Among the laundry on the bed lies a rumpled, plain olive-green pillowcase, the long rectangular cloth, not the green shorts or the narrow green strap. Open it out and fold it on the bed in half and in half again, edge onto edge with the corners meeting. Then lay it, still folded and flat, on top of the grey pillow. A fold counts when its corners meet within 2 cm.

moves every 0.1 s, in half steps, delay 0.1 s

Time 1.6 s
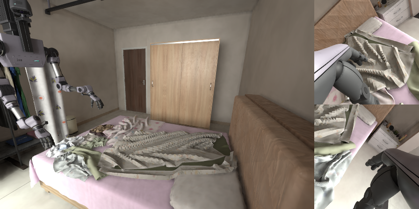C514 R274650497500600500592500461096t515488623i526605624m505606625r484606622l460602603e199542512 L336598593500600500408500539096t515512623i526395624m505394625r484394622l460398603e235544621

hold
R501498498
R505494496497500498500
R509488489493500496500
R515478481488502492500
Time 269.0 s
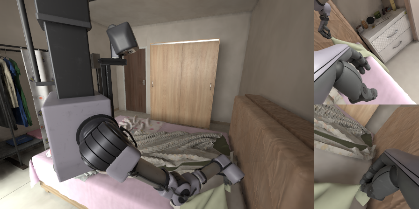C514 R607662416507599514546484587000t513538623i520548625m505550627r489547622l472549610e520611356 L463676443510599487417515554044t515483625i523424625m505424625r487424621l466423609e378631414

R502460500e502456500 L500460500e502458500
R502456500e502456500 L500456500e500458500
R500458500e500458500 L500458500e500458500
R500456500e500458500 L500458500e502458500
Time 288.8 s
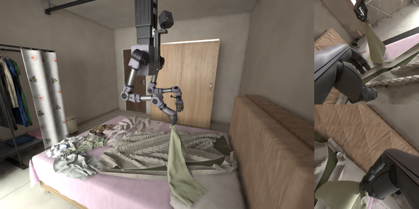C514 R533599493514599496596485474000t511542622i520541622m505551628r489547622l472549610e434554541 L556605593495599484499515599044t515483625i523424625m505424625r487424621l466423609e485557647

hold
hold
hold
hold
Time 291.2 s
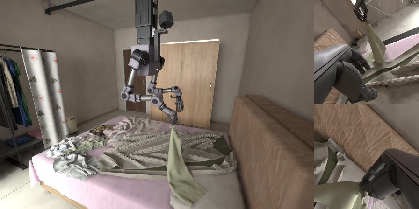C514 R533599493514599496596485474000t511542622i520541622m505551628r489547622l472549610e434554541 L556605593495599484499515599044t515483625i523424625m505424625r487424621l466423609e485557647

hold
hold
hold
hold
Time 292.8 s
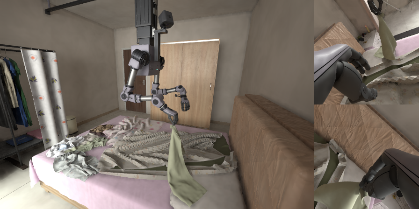C514 R534600492514599498596486477000t511542622i520541622m505551628r489547622l472549610e434555538 L574601588497599486488514598044t515483625i523424625m505423625r487423621l466423609e498560641

R509500494502496501500 L591478471502484497500t500501500l500499500
R506500495502496501500 L590480472502484497500
R505500496502496501500 L589478474504484498500
R506500495502496501500 L590476472504484498500
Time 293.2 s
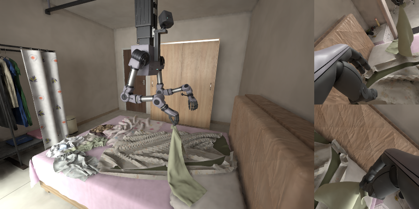C514 R536600491513599500597487480000t511542622i520541622m505551628r489547622l472549610e435555535 L593596582500599487477513597045t515483625i523424625m505423625r487423621l466422610e513560632

R508502496503496502500 L587478473501484498500i500499500
R507502497 L589478474501484498500
R506500495502496501500 L585478476502484497500
R505500493502496501500 L582478477502484497500
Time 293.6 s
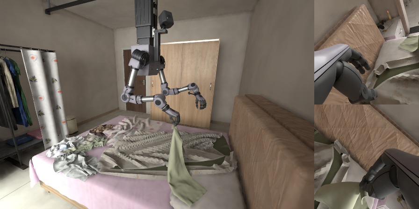C514 R537600491512599502598489482000t511542622i520541622m505551628r489547622l472549610e437556531 L612592576501599489466511593045t515483625i523423625m505423625r487423621l466422610e529557624

R505500493503496499500 L575480476502486497500
R504500498 L560484481502488497500
R504500498502498501500 L545488485501490498500
L523496494
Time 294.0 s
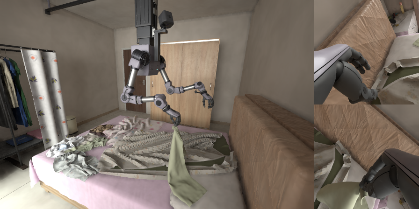C514 R538600489512599503598489485000t511542622i520541622m505551628r489547622l472549610e437556528 L629587571504599491456510589045t515483625i523423625m505423625r487423621l466422610e541552617

L508498498
hold
hold
hold
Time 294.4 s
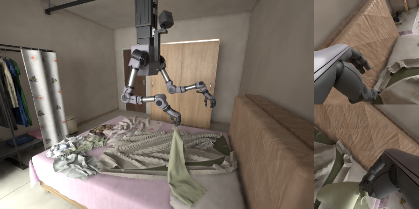C514 R538600489511599504598490485000t511542622i520541622m505551628r489547622l472549610e438556527 L632587571504600491455510589045t515483625i523423625m505423625r487423621l466422610e544550616

hold
R500504500 L500506500
R500512500e499512502 L500514500e501512498
R500520500e500524500 L500520500e501524498
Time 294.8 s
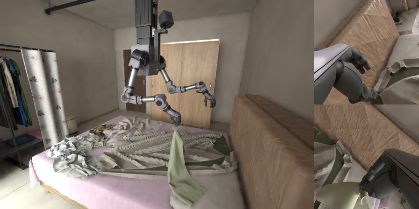C514 R538601489511599504598490485000t511542622i520541622m505551628r489547622l472549610e438556527 L632587571504599491455510588045t515483625i523423625m505423625r487423621l466422610e543551616

R500526500e500532500 L500526500e501530498
R500532500e500534500 L500532500e501534498
R500540500e499540502 L500542500e500540500
R499548502e499542502 L500548500e500542500
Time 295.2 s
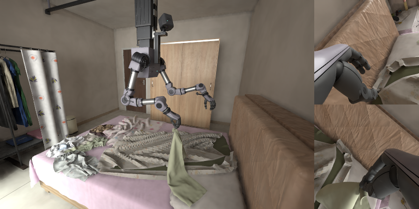C514 R538607489511599504598490485000t511542622i520541622m505551628r489547622l472549610e438565527 L632594570504599491455510589045t515483625i523423625m505423625r487423621l466422610e543559616

R500554500e501542503 L500552500e500542500
R500550500e502542501 L500550500e500542500
R500540500e500542500 L500542500e500542500
R500542500e500544500 L500542500e500544500
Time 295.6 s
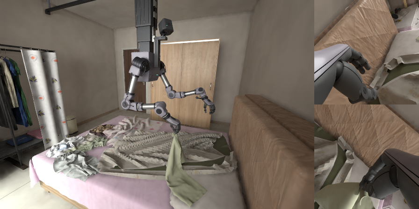C514 R538617490511599504598490485000t511542622i520541622m505551628r489547622l472549610e438571528 L632603570504600491455510589045t515483625i523423625m505423625r487423621l466422610e543566616

R500542500e500542500 L500542500e500542500
R500538500e500540500 L500538500e500540500
R500538500e500540500 L500538500e500540500
R500544500e500542500 L500544500e500542500
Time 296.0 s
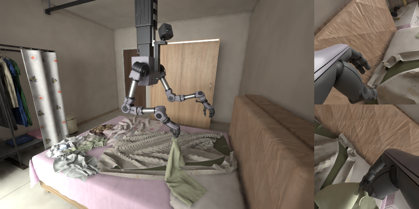C514 R538626490511599504598490485000t511542622i520541622m505551628r489547622l472549610e438581528 L632612570504599491455510589045t515483625i523423625m505423625r487423621l466422610e543575616

R500542500e500542500 L500542500e500540500
R500538500e500542500 L500538500e500540500
R501540498e500542500 L502540501e500542500
R500542500e500542500 L500542500e500542500
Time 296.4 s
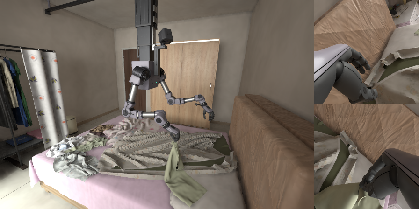C514 R538635490511599504598490485000t511542622i520541622m505551628r489547622l472549610e438590528 L632621570504599491455510589045t515483625i523423625m505423625r487423621l466422610e543584616

R500540500e500542500 L500542500e501542498
R500542500e500542500 L500542500e500542500
R500542500e500542500 L500542500e500542500
R500542500e500542500 L500542500e500542500
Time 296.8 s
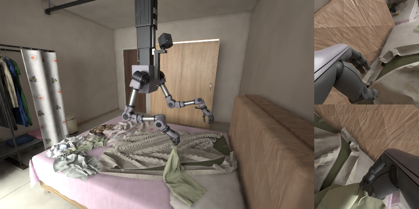C514 R538645489511599504598490485000t511542622i520541622m505551628r489547622l472549610e438601528 L632632571504599491455510589045t515483625i523423625m505423625r487423621l466422610e543595616

R500538500e500540500 L500538500e501540498
R500542500e500540500 L500540500e500540500
R500542500e500542500 L500542500e500542500
R500542500e500542500 L500544500e500542500
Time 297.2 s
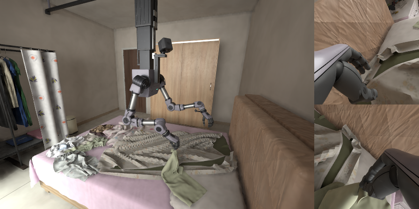C514 R538653489511599504598490485000t511542622i520541622m505551628r489547622l472549610e438607528 L632639571504599491455510589045t515483625i523423625m505423625r487423621l466422610e543602616

R500540500e500542500 L500540500e501542498
R500542500e500542500 L500540500e500542500
R500542500e500542500 L500542500e500542500
R500542500e500542500 L500542500e500542500
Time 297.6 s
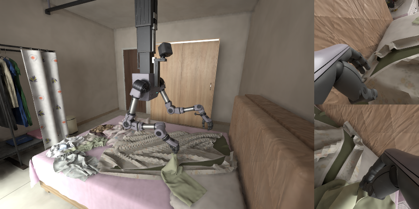C514 R538662490511599504598490485000t511542622i520541622m505551628r489547622l472549610e438617528 L632648571504599491455510589045t515483625i523423625m505423625r487423621l466422610e543611616

R500542500e500542500 L500542500e501542498
R500542500e500542500 L500542500e500542500
R500542500e500542500 L500542500e500542500
R500542500e500542500 L500542500e500542500
